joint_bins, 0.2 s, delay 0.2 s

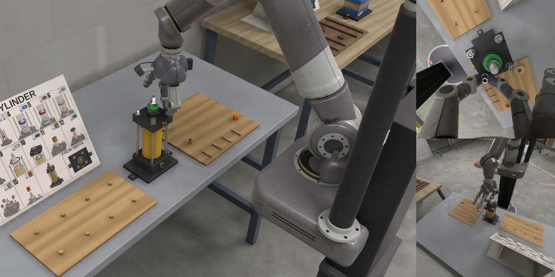R joints -25 27 -31 111 4 56 0, 560 0 220, -1 0 -100, 87 -50 -1, 9, tips 0 -19 176, 30 121 160, 0 13 178, -30 123 158. Torso joints 829. Base. Camera -253 967 1101, 44 -65 -62, -78 -62 10

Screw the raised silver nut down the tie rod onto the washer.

113 134 108 129 141 132 200 0 128 120 132 128 132 125 128 139 134 128 133 125 128 128 128 128
